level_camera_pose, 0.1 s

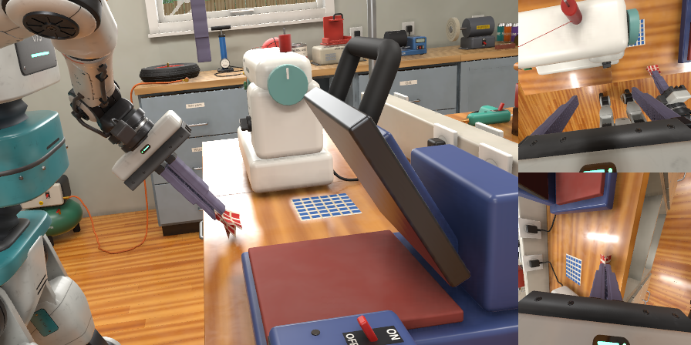R -99 297 783, 62 79 5, -78 62 -6, 2. L -115 61 1027, 0 100 0, 11 0 -99, 128. Camera 348, -3 29 96, 100 9 0
R475574446562579505422562494002 L471515507500600500511500401128

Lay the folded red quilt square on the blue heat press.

R478570444562579504422562495000
